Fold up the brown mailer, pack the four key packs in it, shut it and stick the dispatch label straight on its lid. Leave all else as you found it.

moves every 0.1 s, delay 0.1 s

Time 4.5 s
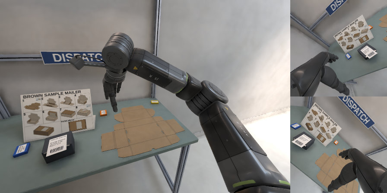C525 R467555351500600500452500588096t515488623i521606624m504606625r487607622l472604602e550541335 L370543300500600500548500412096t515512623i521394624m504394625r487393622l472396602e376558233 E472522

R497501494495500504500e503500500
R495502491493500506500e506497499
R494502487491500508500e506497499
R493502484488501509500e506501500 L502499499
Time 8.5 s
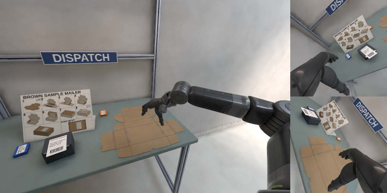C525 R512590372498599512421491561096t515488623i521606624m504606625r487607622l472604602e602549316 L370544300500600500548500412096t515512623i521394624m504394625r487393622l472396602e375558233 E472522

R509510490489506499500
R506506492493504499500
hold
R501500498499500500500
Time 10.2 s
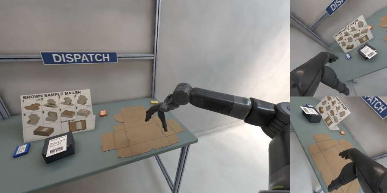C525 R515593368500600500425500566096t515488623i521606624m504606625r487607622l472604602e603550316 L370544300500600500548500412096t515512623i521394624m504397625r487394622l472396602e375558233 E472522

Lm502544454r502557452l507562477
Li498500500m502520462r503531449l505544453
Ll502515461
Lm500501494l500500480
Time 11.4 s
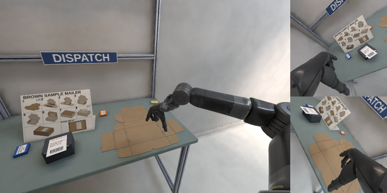C525 R515593368500600500425500566074t515488623i516605624m505548594r489546597l474555602e603550316 L370544300500600500548500412072t515512623i515394624m506456574r490460566l479461560e375558233 E472522

Rr500500493l501500482
Rr500500496l501501494
R497500498500497500500 L503501499t500496501i500504501
R488503494500491500500r500500498 L512507499501501500500t500490502i500509502e498505496
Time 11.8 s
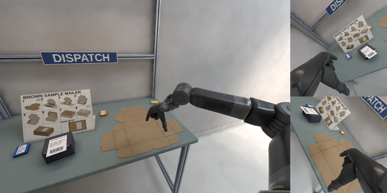C525 R515593368500600500425500566071t515488623i516605624m506543575r490540569l479539562e603550316 L370544300500600500548500412072t515512623i515394624m506456574r490460566l479461560e375558233 E472522

R479506491500485500500r500500499 L521513499501502500500t500488501i500512501e496505491
R475507490500482500500 L528518500501502500500t500489499i500513495e494504485
R474508490500480500500 L535522500501502500500t500490495i500511492e494502484
R474508490500480500500 L540525500501503500500t500490489i500511485e495500485
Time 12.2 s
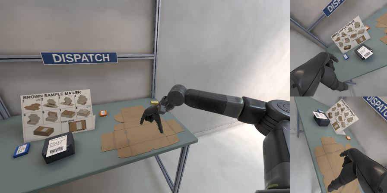C525 R508596366500600500414500550071t515488623i516605624m506543575r490540566l479539560e599549319 L378549301499600501546501411051t515499624i515410624m506456574r490460566l479461560e374560230 E472522

R474507490500481500500 L543527501501504500500t501489484i500504492e496496486
R474508489500480500500 L544529501501504500500t500495491i500503493e497500491
R474508490500480500500 L544528500502503500500t499497494i500502497
R474508490500481500500e477501513 L544528500502503500500t499497500i500504499m500500499r500500499l500500499
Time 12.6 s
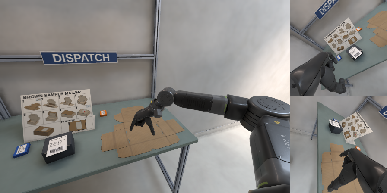C525 R496599362501600500403501523071t515488623i516605624m506543575r490540566l479538560e590549325 L395561302498600502542503409033t516486610i515419611m506456574r490460566l479461560e372559224 E472522

R474508490500481501500e477502512 L544527501501503500500t500500499i500501498m500501500r501500500l501500500
R475508490500481501500e474505513 L544527501501504500500t500498499i500501499m500501500
R475509490500481500500e472507513 L544527501501504500500t501495499i501505499m500500498r500500498l500500498
R474507489500480500500e471506512 L544526501502503500500t500500499i500500499m500499500r499500500l499500500e508507520
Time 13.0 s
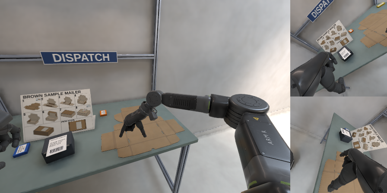C525 R484604357500600500400500491071t515488623i516605624m506543575r490540566l479538560e577551332 L417575303498600505536505407029t515484608i516423608m506457574r491460566l479461560e375565232 E472522

R475508489500481500500e470508511 L543528501501503500500t500501499l500500501e508500519
R476507490500482501500e470508509 L543528501501504500500r500500501e510503522
R480506492500485501500 L544528500501504500500e516508528
R489503495500492500500 L544528500501503500500
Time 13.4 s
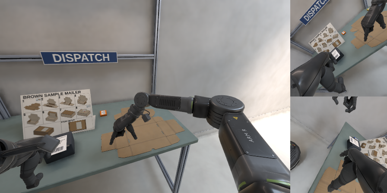C525 R475607354500600500406500467071t515488623i516605624m506543575r490540566l479538560e567554335 L433585304498600507532507406029t516484607i516422607m506456574r490460566l479461560e378566239 E472522

L545527501502503500500e521509531
L544528501502503500500e521502529
L543527500502503501500e524503530
L539524500501503501500e525509528
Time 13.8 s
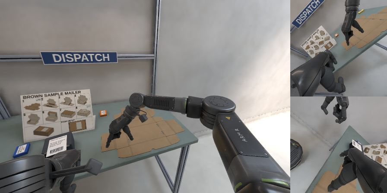C525 R472608352500600500408500460071t515488623i516605624m506543575r490540566l479538560e563554336 L452598304498600509528509404029t516484607i516422607m506456574r490460566l479461560e386569252 E472522

L534522500501503500500e524512523
L526517500501502500500
L519512499501502500500
L510505499
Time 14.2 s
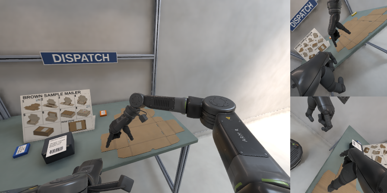C525 R472608352500600500408500460071t515488623i516605624m506543575r490540566l479538560e563554336 L466608305497599510524511404029t516484607i516422607m506456574r490460566l479461560e396573262 E472522

hold
hold
hold
hold
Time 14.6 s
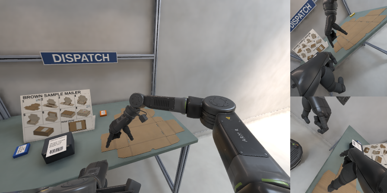C525 R472608352500600500408500460071t515488623i516605624m506543575r490540566l479538560e563554336 L468609305497599511523511403029t516484607i516422607m506456574r490460566l479461560e398574264 E472522

hold
L499498498
hold
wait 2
B501498499
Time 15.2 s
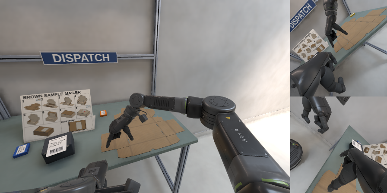C525 R472608352500600500408500460071t515488623i516605624m506543575r490540566l479538560e563554336 L468609305497599511523511403029t516484607i516422607m506456574r490460566l479461560e398574264 E472522

B505492497
B511483494
B518472490
B523462487
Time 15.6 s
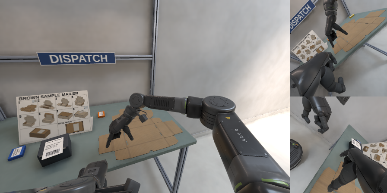C524 R472608353501600500408501460071t515488623i516605624m506543575r490540566l479538560e563555336 L469609306497599511523512403029t516484607i516422607m506456574r490460566l479461560e398574264 E472522

B528454484
B531449482
B534445480
B534444480
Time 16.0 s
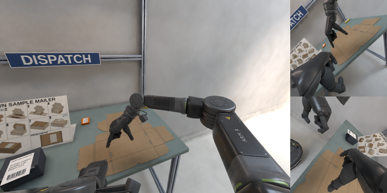C525 R472609353500600500408500460071t515488623i516605624m506543575r490540566l479538560e561554333 L468609305497599511523511403029t516484607i516422607m506456574r490460566l479461560e396574260 E472522

B534444480
B531448481
B528453483
B524460486
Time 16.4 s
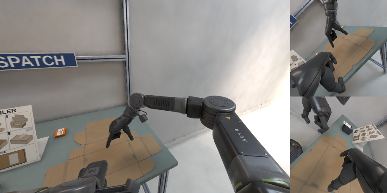C525 R472609352500600499408500460071t515488623i516605624m506543575r490540566l479538560e561554332 L468609305497599510523511403029t516484607i516422607m506456574r490460566l479461560e396574259 E472522

B519469489
B513479493
B507490496
hold
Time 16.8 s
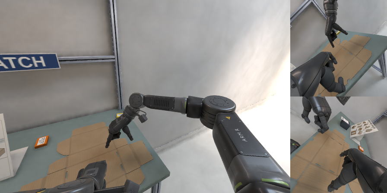C525 R471609351500600499408500460071t515488623i516605624m506543575r490540566l479538560e562554334 L468609304497599511523511403029t516484607i516422607m506456574r490460566l479461560e396574261 E472522

hold
hold
hold
hold
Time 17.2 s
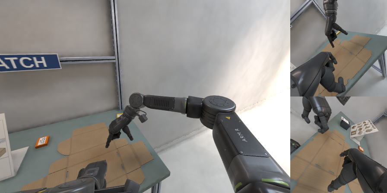C525 R472608353500600500408500460071t515488623i516605624m506543575r490540566l479538560e564554336 L468609305497599511523511403029t516484607i516422607m506456574r490460566l479461560e398574264 E472522

hold
hold
hold
hold
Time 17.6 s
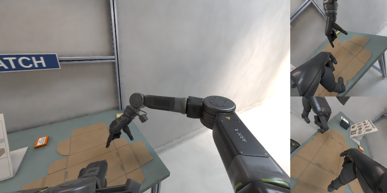C525 R472609352500600499408500460071t515488623i516605624m506543575r490540566l479538560e563554335 L468609305497599511523511403029t516484607i516422607m506456574r490460566l479461560e398574264 E472522

hold
E504503
E524517
E553539
E581560
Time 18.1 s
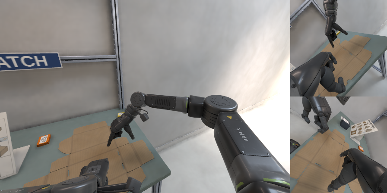C526 R475608353500600500407500462071t515488623i516605624m506543575r490540566l479538560e566554334 L470608306497599511521511403029t516484607i516422607m506456574r490460566l479461560e399574266 E473523

E593569
E583562
E556541
hold
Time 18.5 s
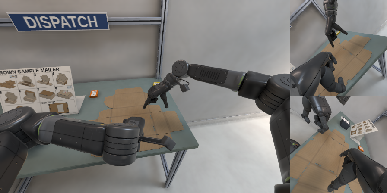C541 R519602356500600500400500496071t515488623i516605624m506543575r490540566l479538560e598548307 L499603313501599511487511402029t516484607i516422607m506456574r490460566l479461560e418568300 E493538

hold
hold
hold
hold
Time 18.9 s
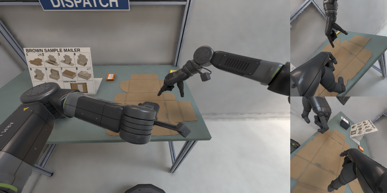C545 R532601354500600500400500506071t515488623i516605624m506543575r490540566l479538560e606547297 L507601313502599511477511403029t516484607i516422607m506456574r490460566l479461560e426566309 E499542

hold
R500508499 L500506499
R501519500 L500514500
R502529500 L501521501
R502533501 L501524501
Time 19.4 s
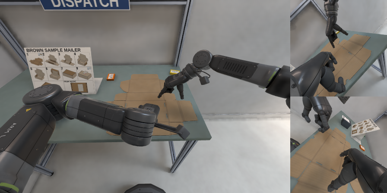C545 R533608354500600499400500506071t515488623i516605624m506543575r490540566l479538560e606551298 L508607314502599511477511403029t516484607i516422607m506456574r490460566l479461560e426570308 E499542

R502535501e499514501 L501527501
R502533500 L502528500
R501528500501500500500 L501526500
R501521500 L501523500e499510497
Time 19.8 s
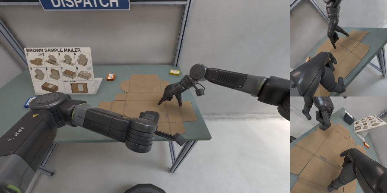C545 R534623355500600500400500506071t515488623i516605624m506543575r490540566l479538560e605557298 L509618314502599511477511403029t516484607i516422607m506456574r490460566l479461560e425577307 E499542

R500515499 L500524502499500500500
R500510499 L500523504
R500509499 L499519505
R500511499 L498513507
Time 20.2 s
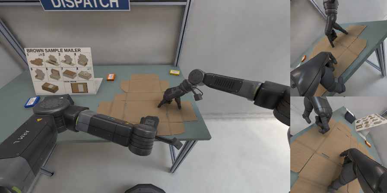C545 R534626356500600501400500506073t515486623i516606624m506543575r490540566l479538560e605559299 L509627316502599510477510403029t516484607i516422607m506456574r490460566l479461560e425580306 E499542

Rt500502501 L499507508
L499502510
Rt500503501 L499502511
Rt501504501 L499502510
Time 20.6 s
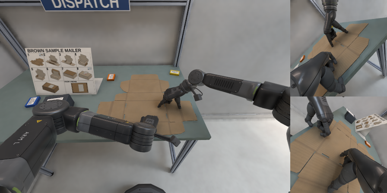C545 R534626356499600501400499506073t515486622i515605624m506543575r490540566l479538560e605560300 L509629320502600510477510403029t516484607i516422607m506456574r490460566l479461560e424581306 E499542

L499501507
Ri500501500 L499501506
Rt501504502 L499498505
L499495504t500498499
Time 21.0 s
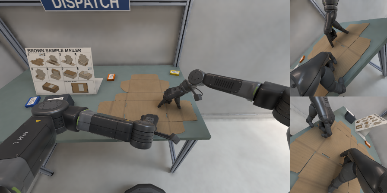C545 R534626356499600501400499507073t514486622i514606624m506543575r490540566l479538560e605560300 L509629321502600509476510403031t516485608i516422607m506456574r490460566l479461560e424581306 E499542

Rt501505502 L499491503e500492503
Ri501501500 L499487503
Rt501506502 L500483505t499497498
L500482506t499499499
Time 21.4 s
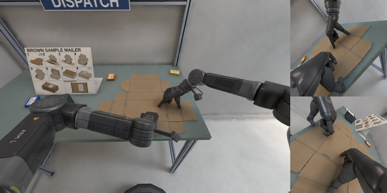C545 R534626356500600501400500507073t515486622i515606624m506543575r490540566l479538560e605559299 L509625321502599510477510403029t516484607i516422607m506456574r490460566l479461560e424579306 E499542

Rt501506501i501500500 L499482508t500501500
Rt501506501 L498483508
L499485500
Rt500503501i501499500 L500491489
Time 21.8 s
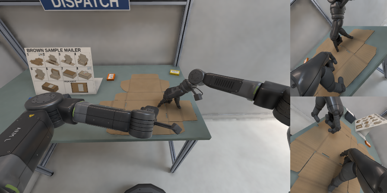C545 R534626356499600501400499506072t516488622i515607623m506543575r490540566l479538560e605559299 L509617324502599510477510403029t516484607i516422607m506456574r490460566l479461560e423574307 E499542

Rt500501500 L501510481e505507500
Rt499497499i501498501 L501529481e506517497
Rt499497499 L501531490e503517496
Ri501497501 L500522501
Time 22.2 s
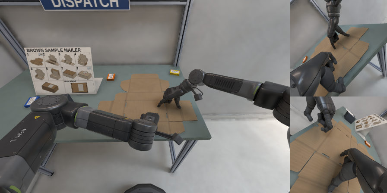C545 R534626356499600501400499507073t515486621i515606623m506543575r490540566l479538560e605560299 L509624317502599510477510403029t516484607i516422607m506456574r490460566l479461560e425577307 E499542

Ri502496501 L499512510
Ri502496501 L499504515
Ri502495502 L499499514
Ri502493502 L499497512
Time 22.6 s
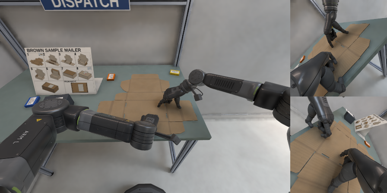C545 R534626356498600501400498507074t515485621i515605623m506543575r490540566l479538560e605560299 L510629321502600510476510403031t516485607i516422607m506456574r490460566l479461560e424580306 E499542

Ri502492503 L499492511
R501510497i503491503 L499486511t499497499
Ri504489503 L499480513e498485504
Ri504489503 L500477516t498495498
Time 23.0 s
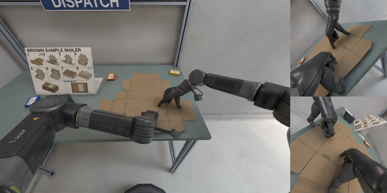C545 R534626357498600502400498507075t513484620i513604624m506543575r490540566l479538560e605560299 L509626324502600509476510403033t517487609i516422607m506456574r490460566l479461560e424579306 E499542

Rt502501500i504489503 L500477520
Rt503501501i505488504 L500480523t498494497
Rt504501501 L499484526t499494496
Ri506489503 L499489528t499494496
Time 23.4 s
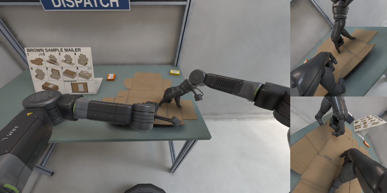C545 R534626357497600502400497508075t513483619i513602625m506543575r490540566l479538560e606560299 L509617331502600509476510403032t516486608i516422607m506456574r490460566l479461560e423573308 E499542

Rt504501501i507490502 L499495530
L499501531e498497500
Ri507492502 L498510531t500497498
Ri507491503 L499514529
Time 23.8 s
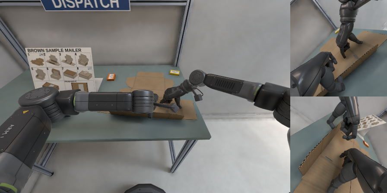C545 R534626357497600502400497508074t515482620i514600625m506543575r490540566l479538560e606560299 L509615342502600509476509403026t516481606i516422607m506456574r490460566l479461560e422570309 E499542

L499510521t500500499
L498507514t500501500
Rt499502501 L498505507t499502500
Lt499503500
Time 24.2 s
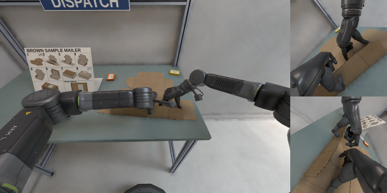C545 R534626357497600502400496508074t517482620i516600625m506543575r490540566l479538560e606560299 L509619349502600510477510403027t516481606i516422607m506456574r490460566l479461560e423572308 E499542

Rt498502500
L499500500t499502500
Rt498502501 L499495491e498495501
Rt497501501 L499490481
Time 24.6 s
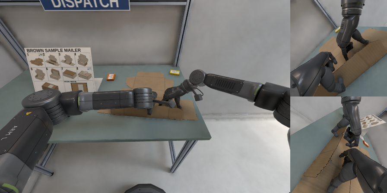C545 R534626357496600502400496508074t516483619i516600625m506543575r490540566l479538560e606560299 L509619348502600510477510403029t516484607i516422607m506456574r490460566l479461560e423572308 E499542

L499490474t500501499
L500493471
Ri504491502 L500498473
Rt497502500 L500502477
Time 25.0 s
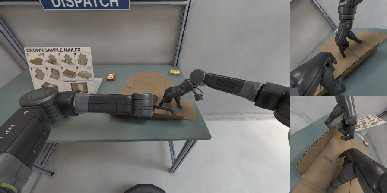C545 R534626356496600502400496508074t516482620i516600625m506543575r490540566l479538560e606560298 L509615337502599510477510403030t515484607i516422607m506456574r490460566l479461560e422570308 E499542

L500503485500500500500t500501500
Rt496502500 Lt501500500
Rt497502501
hold
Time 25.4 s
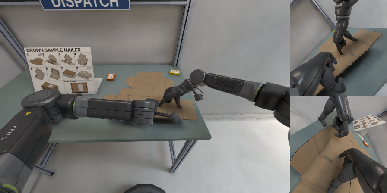C545 R534626356496600502400496508074t514483619i516600625m506543575r490540566l479538560e606560298 L509616332502599510477511403030t516484607i516422607m506456574r490460566l479461560e422572307 E499542

hold
L499499500
hold
hold
hold
hold
Ri503491502 L499500500
hold
hold
hold
hold
hold
Rt499502501
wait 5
Rt500502500
hold
Rt500502501
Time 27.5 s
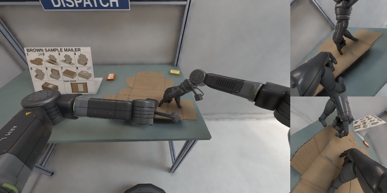C545 R534626356496600502400496508074t514482620i515600625m506543575r490540566l479538560e606560298 L509616333502599510477510403030t516484607i516422607m506456574r490460566l479461560e422572307 E499542

hold
L499499500
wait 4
L499498499500501500500
L499489497501507498500t499506507i499494508e490490499
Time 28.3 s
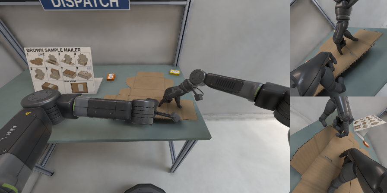C545 R534626356496600502400496508074t514483620i515600625m506543575r490540566l479538560e606560298 L509616333502599510477510403030t516484607i516422607m506456574r490460566l479461560e422572307 E499542

L498480496503513497500t499510514i499488517e481488496
L495477495503517496500t499514515i500486515e475488493
L493477496503518496500t499517509i501485507
L488480497503518496500t501515503i501489501
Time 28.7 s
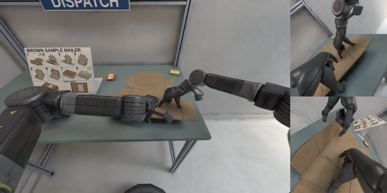C545 R534626356496600502400496508074t514483620i515600625m506543575r490540566l479538560e606560298 L508608331510599513456516411055t515500623i515404625m506456574r490460566l479461560e413567305 E499542

L484483499503518496500t502512500i500492500
L479488501503518495500t500506499i500495499
L476492502503518495500t499503499
L473494502503518496500e460492472
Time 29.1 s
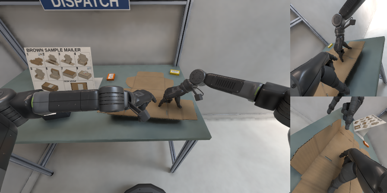C545 R534626356496600502400496508074t514483620i515600625m506543575r490540566l479538560e606560298 L501602331519597514436523427071t516512623i515396624m506456574r490460566l479461560e397564296 E499542

L473494503503518496500e464489472
Rt500502501 L472494503503518496500e468488472
L473494503503518496500e474487475
L472494504504518496500
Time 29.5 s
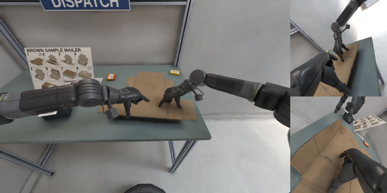C545 R534626357496600502400496508074t514483620i515600625m506543575r490540566l479538560e606560298 L491600332527596513422529445071t515512623i515396624m506456574r490460566l479461560e387561287 E499542

L473494505504517495500
L473494505503518495500e488516483
L474495504503519496500
L477498503503519496500
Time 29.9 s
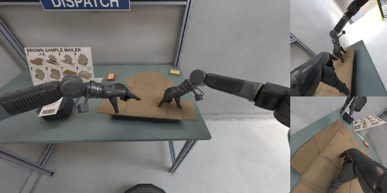C545 R534626357496600502400496508074t514483620i515600625m506543575r490540566l479538560e606560298 L479598334536593510413537468071t515512623i515396624m506456574r490460566l479461560e379561278 E499542

Ri504491503 L480502503503517496500
L484516502503513497500
Ri504492502 L489530501
Rt501502501 L495534500500502500500
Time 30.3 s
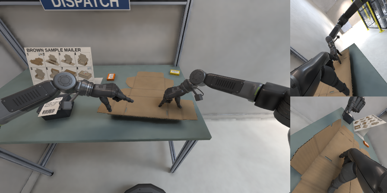C545 R534626356497600502400496508074t514482620i515599626m506543575r490540566l479538560e606560298 L472602335542591506410542488071t515512623i515396624m506456574r490460566l479461560e378569275 E499542

Ri504494501 L498528502
Ri504495501 L498513512e506505506
L498499522e509499513
L502491527e513498518
